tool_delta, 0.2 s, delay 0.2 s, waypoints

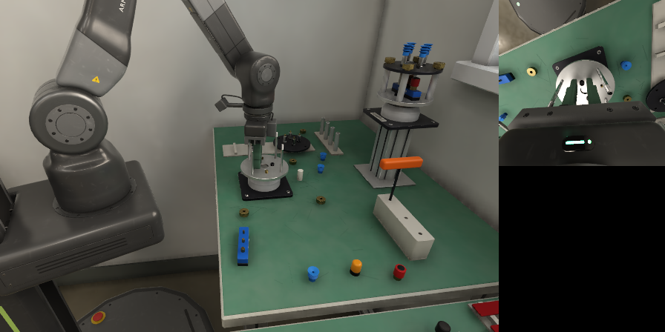R 17 364 640, -1 100 0, 14 0 99, 17. Base. Camera 1259, 0 51 86, 100 1 0

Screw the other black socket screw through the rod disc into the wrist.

R501500500500500519483 B500500500
